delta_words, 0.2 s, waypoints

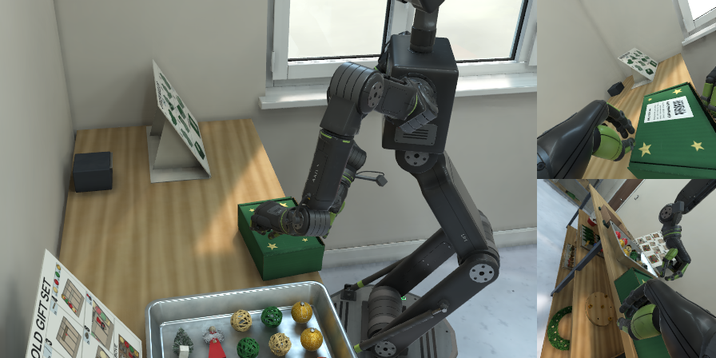R 175 951 1345, -26 95 -19, -36 -27 -89, 6, tips 15 36 125, 21 57 125, 4 57 125, -13 58 122, -27 60 109. L 21 864 1215, -16 92 36, 65 37 -66, 4, tips 15 -37 124, 23 -56 125, 6 -56 125, -10 -40 66, -22 -39 60. Base. Camera 1791, 1 51 86, 100 -2 0

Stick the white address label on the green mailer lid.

R left 13 up 2 near 3 tipaway 0 close 1t500500500i500501500m501500500r500500500l500500500 L right 0 open 1t500500500i500500500m500500500r500500500l501500500 B500500500
